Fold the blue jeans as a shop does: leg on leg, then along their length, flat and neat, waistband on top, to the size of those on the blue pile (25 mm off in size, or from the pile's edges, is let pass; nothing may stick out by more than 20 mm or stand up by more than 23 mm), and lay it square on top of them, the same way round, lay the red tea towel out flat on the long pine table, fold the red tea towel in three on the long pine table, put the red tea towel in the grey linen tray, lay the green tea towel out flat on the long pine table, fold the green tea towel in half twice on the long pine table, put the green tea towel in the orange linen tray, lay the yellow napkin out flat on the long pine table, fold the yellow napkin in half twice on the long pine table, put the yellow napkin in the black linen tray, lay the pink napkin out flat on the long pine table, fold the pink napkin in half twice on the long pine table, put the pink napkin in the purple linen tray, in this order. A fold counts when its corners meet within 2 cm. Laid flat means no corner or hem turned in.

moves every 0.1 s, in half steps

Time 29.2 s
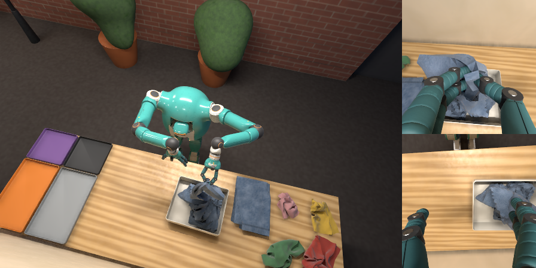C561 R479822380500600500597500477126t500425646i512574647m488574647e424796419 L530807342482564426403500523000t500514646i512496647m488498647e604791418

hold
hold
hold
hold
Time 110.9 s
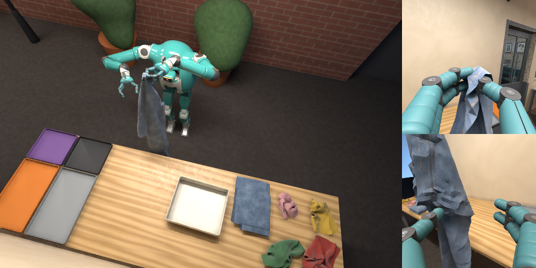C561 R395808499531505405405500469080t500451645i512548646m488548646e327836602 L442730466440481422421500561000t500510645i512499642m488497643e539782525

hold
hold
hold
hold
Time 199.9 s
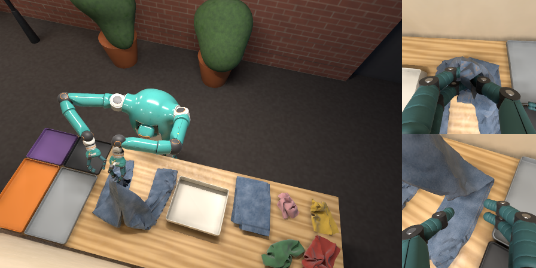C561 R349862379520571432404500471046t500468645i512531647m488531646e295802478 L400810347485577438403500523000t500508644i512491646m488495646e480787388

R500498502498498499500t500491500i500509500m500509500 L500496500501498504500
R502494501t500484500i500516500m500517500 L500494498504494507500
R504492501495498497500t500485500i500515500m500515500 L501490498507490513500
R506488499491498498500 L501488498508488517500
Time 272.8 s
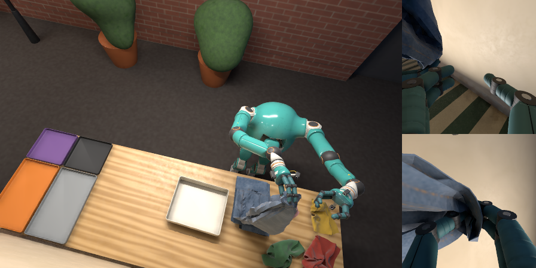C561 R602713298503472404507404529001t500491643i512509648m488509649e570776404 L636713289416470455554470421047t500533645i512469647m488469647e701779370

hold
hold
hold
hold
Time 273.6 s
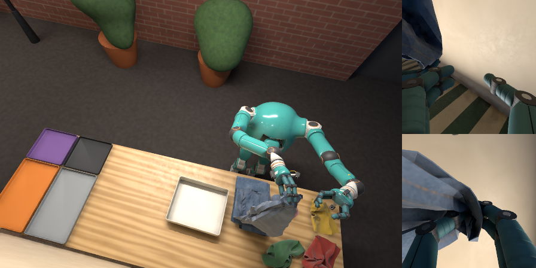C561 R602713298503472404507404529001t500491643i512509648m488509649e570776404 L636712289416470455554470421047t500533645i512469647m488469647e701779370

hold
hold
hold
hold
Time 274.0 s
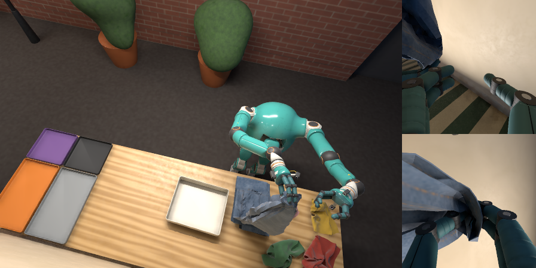C561 R602713298503472404507404529001t500491643i512509648m488509649e570776404 L636713289416470455554470421047t500533645i512469647m488469647e701779370

hold
hold
hold
hold
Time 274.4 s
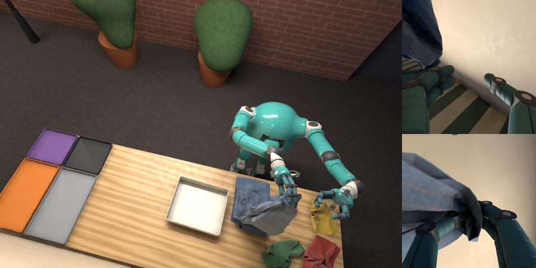C561 R602713298503472404507404529001t500491643i512509648m488509649e570776404 L636713289416470455554470421047t500533645i512469647m488469647e701779370

hold
hold
hold
hold
hold
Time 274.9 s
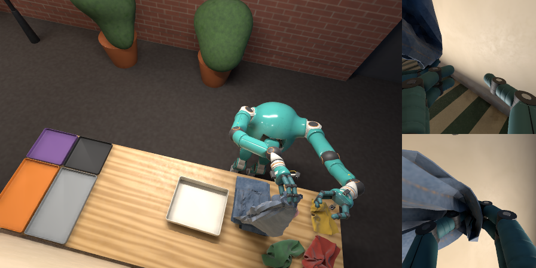C561 R602713298503472404507404529001t500491643i512509648m488509649e570776404 L636713289416470455554470421047t500533645i512469647m488469647e701779370

L512502505t500496500i500503500m500503500
L528506512t500494499i500504499m500504499
L546512520t500497500i500503500m500503500
L559516531t500493498i500505499m500505499
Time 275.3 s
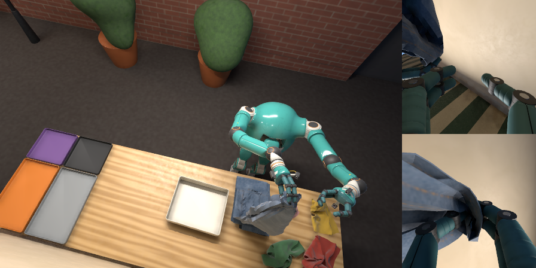C561 R602713298503472404507404528001t500491643i512509648m488509649e570776404 L641714292416470454554470421040t500528645i512472646m488472646e709786366

L563522538499502496500t500500501i500499500m500499500
R500496502 L559528541496502491500t500501501i500500501m500500501
L557542540489502480500t500503501i500499501m500499501
L554556536485502471500
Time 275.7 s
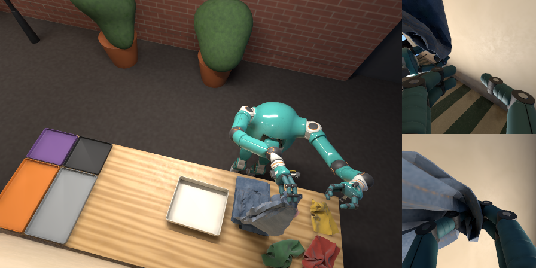C561 R602713298503472404507404529001t500491643i512509648m488509649e570776404 L654721300414475455551464422039t500528646i512472647m488472647e726797363

L551566533484502467500
L547574532484502467500
L541580531482502467500
L534582531482502467500
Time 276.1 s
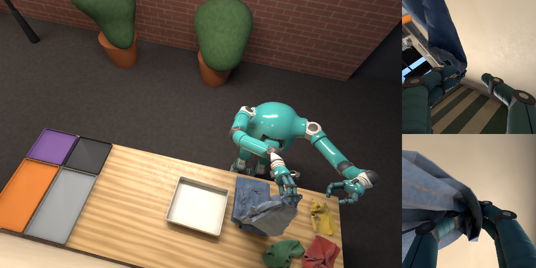C561 R602713298503472404507404529001t500491643i512509648m488509649e570776404 L664737307410491458539443428039t500529646i512472647m488472647e740805365

L529584528484502467500
L525586527484502467500e542536512
L519584528484502467500
L513584530484504469500
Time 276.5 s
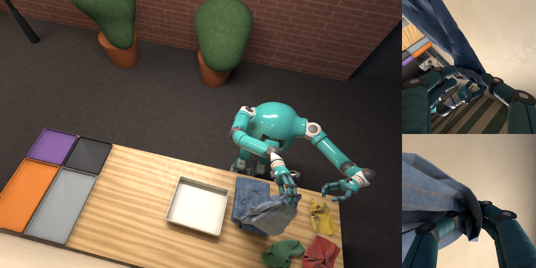C561 R602713298503472404507404528001t500491643i512509648m488509649e570776404 L669756313409508459523427436039t500529646i512472647m488472647e751813368

L508584531484508469500
L503588528484510469500
L498590527482512469500
L492596527483514471500
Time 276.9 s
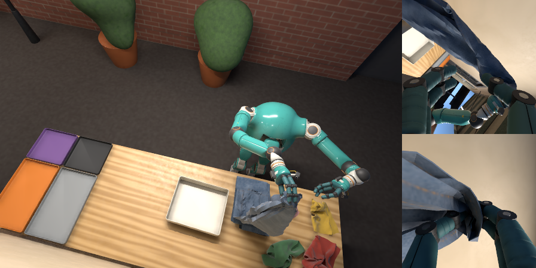C561 R602713298503472404507404529001t500491643i512509648m488509649e570776404 L670776319410524462501416445039t500529646i512472647m488472647e758820372

L487596530485514471500
L481596533485514471500
L479596532482514469500
L477598530482514469500
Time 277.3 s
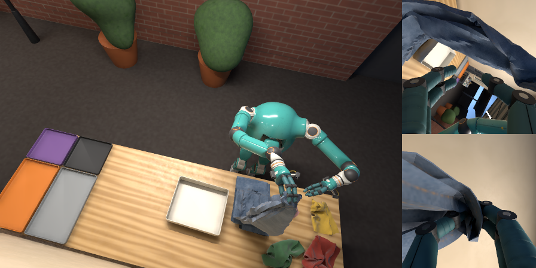C561 R602713298503472404507404529001t500491643i512509648m488509649e570776404 L667797326414539467477412458039t500529646i512472647m488472647e762826375

L474594529485514471500
L472590527485512471500
L472584527483512471500
L472574527483514471500
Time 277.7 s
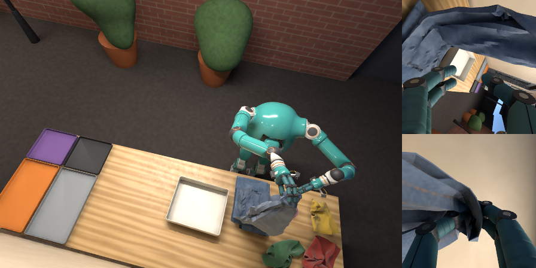C561 R602713298503472404507404528001t500491643i512509648m488509649e570776404 L661818332421553470454416472039t500529646i512472647m488472647e762830375

L471566524483514471500
L470560520483514471500
L471554517484518475500
L476546512485520481500
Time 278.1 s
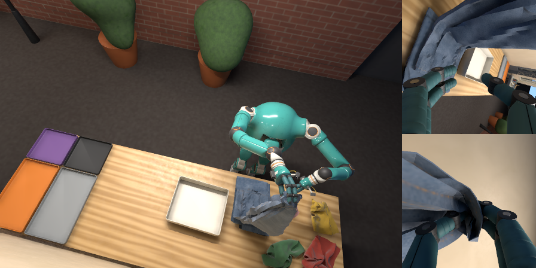C561 R602713298503472404507404529001t500491643i512509648m488509649e570776404 L655831336429565471436424489039t500529646i512472647m488472647e758831372

L485528508491514490500
hold
hold
hold
hold
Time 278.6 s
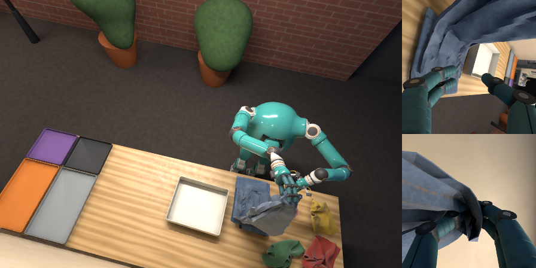C561 R602713298503472404507404529001t500491643i512509648m488509649e570776404 L653835337431567473432427496039t500529646i512472647m488472647e756832371

hold
hold
hold
L490518502494512493500
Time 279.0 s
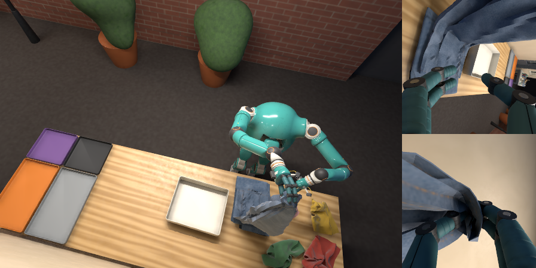C561 R602713298503472404507404529001t500491643i512509648m488509649e570776404 L653835337431567473432427495039t500529646i512472647m488472647e756832371

L479536507487526489500
L474544510485532487500
L474544510487530487500
L476546512487530487500
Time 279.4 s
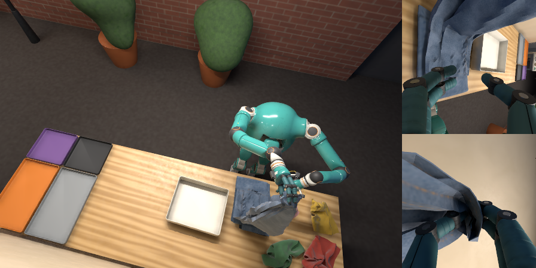C561 R602713298503472404507404528001t500491643i512509648m488509649e570776404 L648844339432571480427434517039t500529646i512472647m488472647e752835369

L478546511485532489500
L476544510485532489500
L471542509487530487500
L471538507487530487500
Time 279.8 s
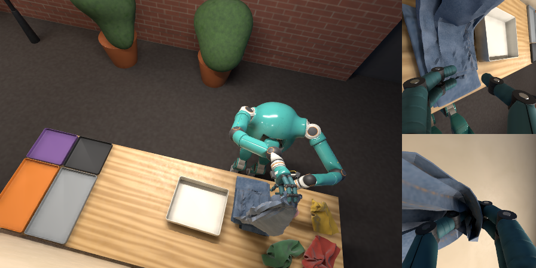C561 R602713298503472404507404528001t500491643i512509648m488509649e570776404 L642854341435575488428444541039t500529646i512472647m488472647e746838367

L471536507487530487500
L474536510485530487500
L474536512485530487500
L472534511487530489500
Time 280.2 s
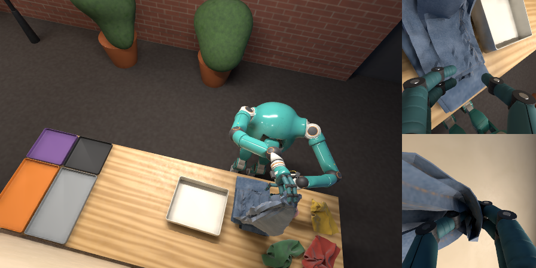C561 R602713298503472404507404528001t500491643i512509648m488509649e570776404 L636862343441580494435457562039t500529646i512472647m488472647e739839365

L469530509487532489500
L471530509485532487500
L473528507485530487500
L473528507487530487500
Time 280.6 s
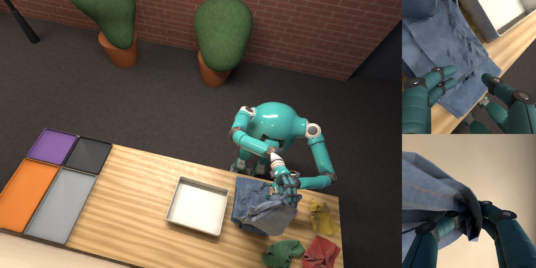C561 R602713298503472404507404528001t500491643i512509648m488509649e570776404 L630869345448585499449470580039t500529646i512472647m488472647e730840362

L471524507487530487500
L469522509485530489500
L470520511485530489500
L470518511485530487500
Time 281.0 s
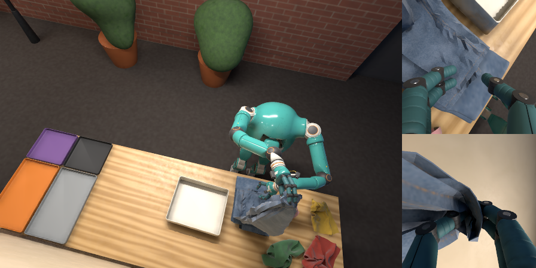C561 R602713298503472404507404528001t500491643i512509648m488509649e570776404 L624874347456590501467483593039t500529646i512472647m488472647e721838361

L467516510485530487500
L467516510487530487500
L467514510487530487500
L467510508485530489500
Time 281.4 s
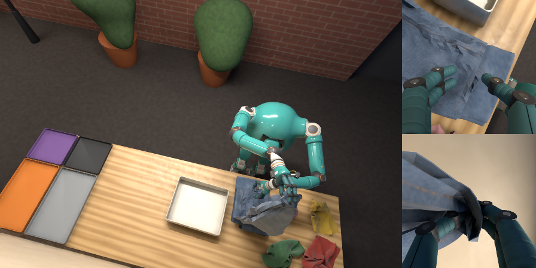C561 R602713298503472404507404528001t500491643i512509648m488509649e570776404 L617878348465594500488495599039t500529646i512472647m488472647e710836360

L469508509485530489500
L473504509487528489500
L477500506489522490500
L483500504492516494500
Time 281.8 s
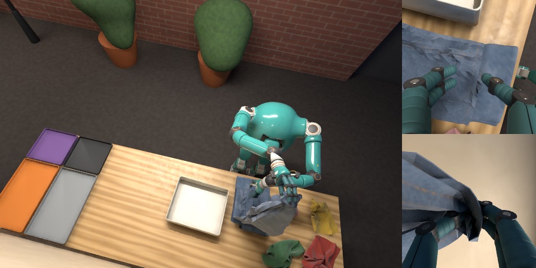C561 R602713298503472404507404529001t500491643i512509648m488509649e570776404 L611879350473596498508505600039t500529646i512472647m488472647e701832360

L488500503495510495500
L494500501498506499500
hold
hold
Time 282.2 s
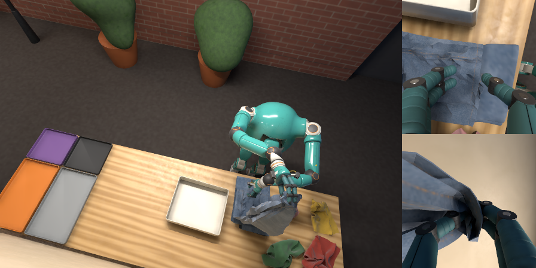C561 R602713298503472404507404529001t500491643i512509648m488509649e570776404 L609879350474597497514507599039t500529646i512472647m488472647e698832360

hold
L495502503501500496500t500499500i500501500m500501500
L489506505500502492500
L483512508499504488500
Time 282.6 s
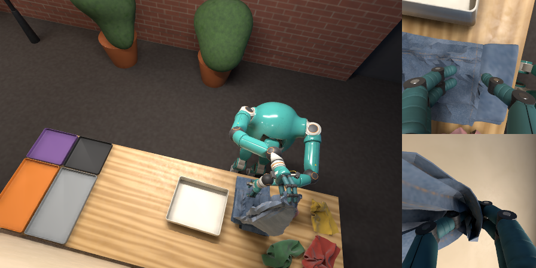C561 R602713298503472404507404529001t500491643i512509648m488509649e570776404 L608880350477597497515506599038t500528646i512473647m488473647e695831361

L482520509501504485500
L482524509502506483500
L483528506502506483500
L485530506500506484500
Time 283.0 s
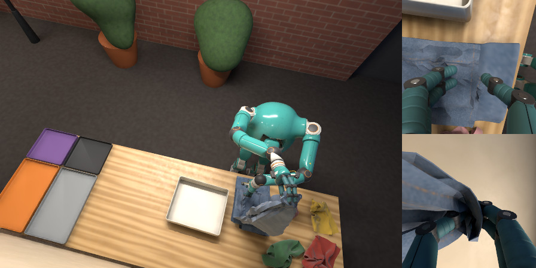C561 R602713298503472404507404528001t500491643i512509648m488509649e570776404 L605885352489599499519503598038t500528646i512473647m488473647e685830364

L487532505500506484500
L488536503501504485500
L490538502500502490500
L492542502
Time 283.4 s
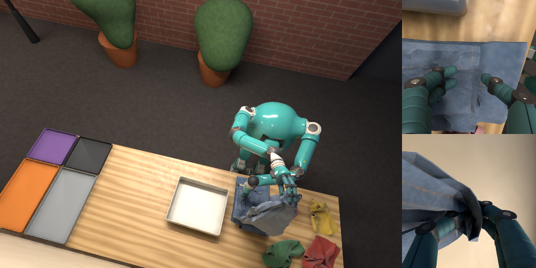C561 R602713298503472404507404528001t500491643i512509648m488509649e570776404 L602893353499600500522500597038t500528646i512473647m488473647e676832368

L497544503500502498500
L499536502
L497524503
L498514500
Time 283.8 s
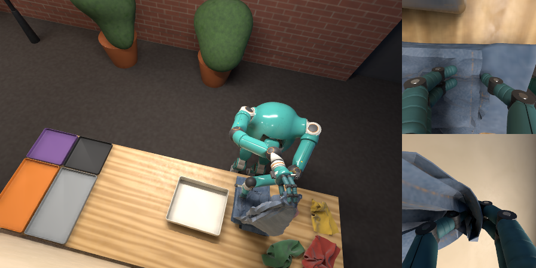C561 R602713298503472404507404528001t500491643i512509648m488509649e570776404 L601900353500600500523500597038t500528646i512473647m488473647e674836370

hold
hold
hold
hold
hold
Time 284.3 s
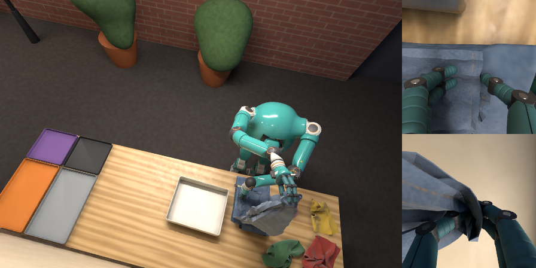C561 R602713298503472404507404529001t500491643i512509648m488509649e570776404 L601901353500600500523500597037t500528646i512474647m488473647e674836370

hold
hold
L500502502
hold
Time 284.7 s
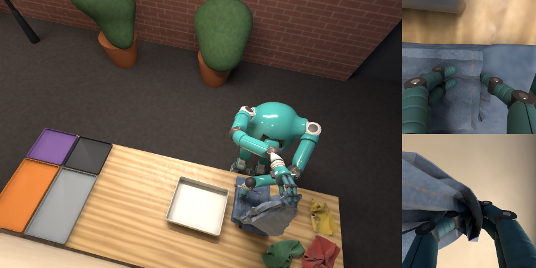C561 R602713298503472404507404529001t500491643i512509648m488509649e570776404 L601901353500600500523500597038t500528646i512473647m488473647e674836370

hold
L500504500
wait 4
L500504502
hold
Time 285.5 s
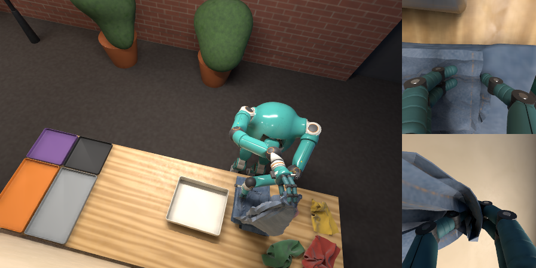C561 R602713298503472404507404528001t500491643i512509648m488509649e570776404 L601901353500600499523501597037t500528646i512474646m488473647e674836370

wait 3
Lt500495500i500505500m500505500
hold
Lt500495500m500505500
Lt500495500i500505500m500505500
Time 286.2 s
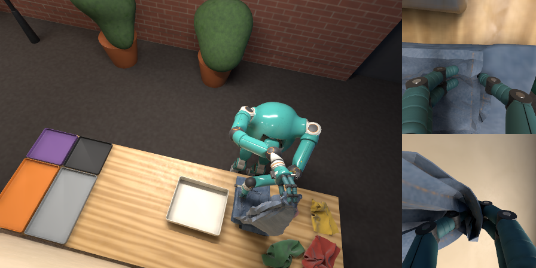C561 R602713298503472404507404528001t500491643i512509648m488509649e570776404 L601901353500600499523501597031t500523646i512476647m488476647e674836370

Lt500495500i500505500m500505500
L501502504t500495500i500505500m500506500
Lt500495500i500505500m500506500
Lt500495500i500506500m500506500
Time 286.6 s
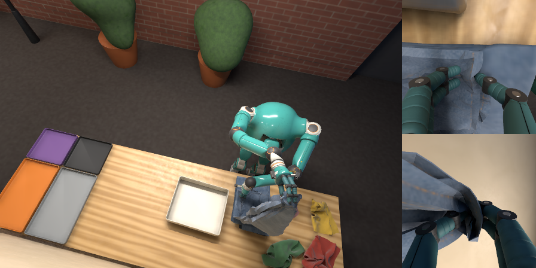C561 R602713298503472404507404528001t500491643i512509648m488509649e570776404 L601901353500600499523501597022t500518646i512479647m488479647e674836370

L500504502t500495500i500506500m500506500
Lt500495500i500506500m500507500
Lt500495500i500506499m500507499
Lt500495500i500507499m500507499
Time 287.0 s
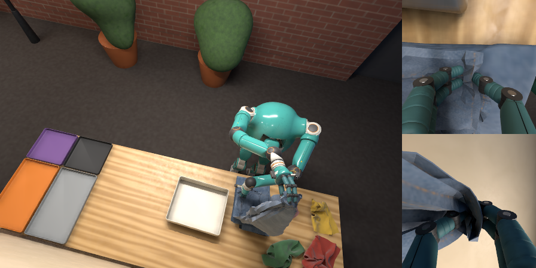C561 R602713298503472404507404529001t500491643i512509648m488509649e570776404 L601901353500600499523501597012t500512646i512484647m488483648e674836370

Lt500494500i500507499m500507499
Lt500494500m500507500
Lt500494500i500505500
Lt500493499i500505500m500502499
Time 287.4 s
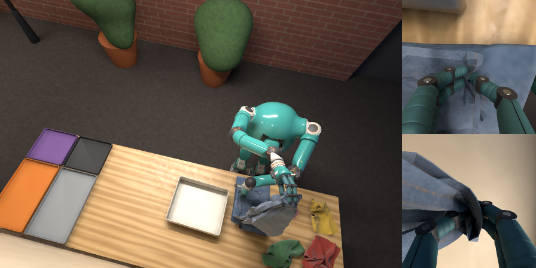C561 R602713298503472404507404529001t500491643i512509648m488509649e570776404 L601901353500600499523501597002t500507646i512490647m488486648e674836370

L500504502i500505500
L500504502t500498499i500506499
Lt500495497i500505498m500505498
Lt500485492i500512494m500513495
Lt500476486i500519491m500519492
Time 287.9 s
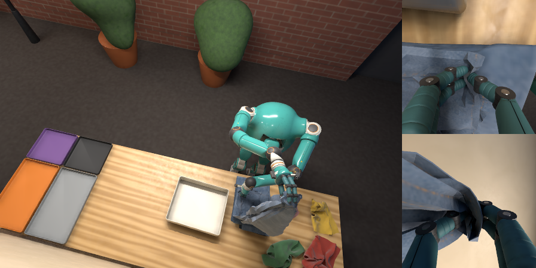C561 R602713298503472404507404528001t500491643i512509648m488509649e570776404 L601901353500600500523500597000t500505646i512491647m488489646e674836370

Lt500473483i500522489m500521490
hold
hold
hold
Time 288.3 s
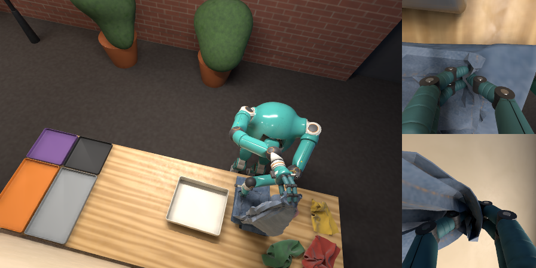C561 R602713298503472404507404529001t500491643i512509648m488509649e570776404 L601901353500600500523500597000t500503645i512491647m488489646e674836370

hold
hold
hold
hold
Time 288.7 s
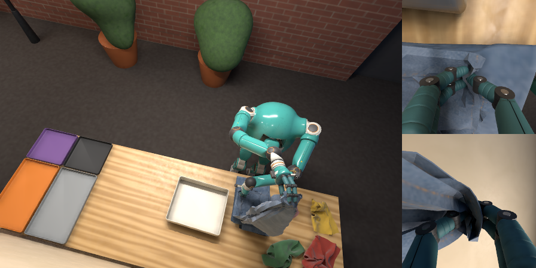C561 R602713298503472404507404529001t500491643i512509648m488509649e570776404 L601901353500600500523500597000t500503645i512491647m488489646e674836370

hold
hold
hold
hold
hold
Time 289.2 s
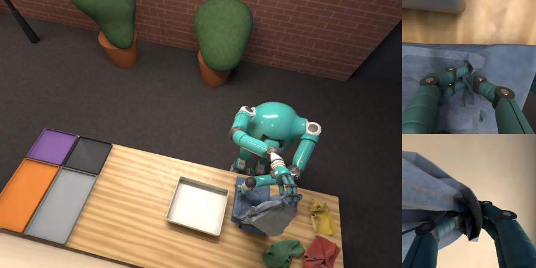C561 R602713298503472404507404529001t500491643i512509648m488509649e570776404 L601901353500600500523500597000t500503645i512491647m488489646e674836370

L503496503
L503486505
L506474507
L506464507
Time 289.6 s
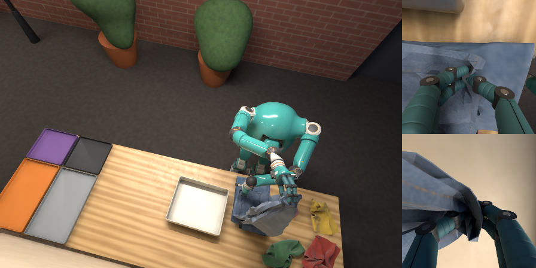C561 R602713298503472404507404529001t500491643i512509648m488509649e570776404 L602897354500600500523500597000t500503645i512492647m488489646e675835369

L510460508
L514462509
L521472509502498501500
L529484507
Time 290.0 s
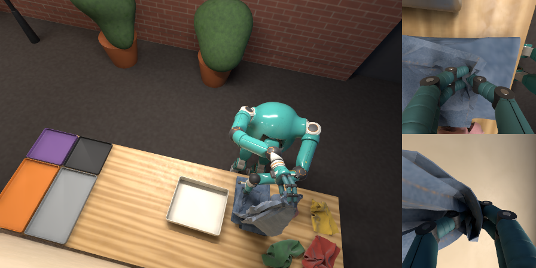C561 R602713298503472404507404529001t500491643i512509648m488509649e570776404 L606890356499600500523500597000t500503645i512492647m488489646e679831366

L540492503
L549492500
L557494498
L559496498
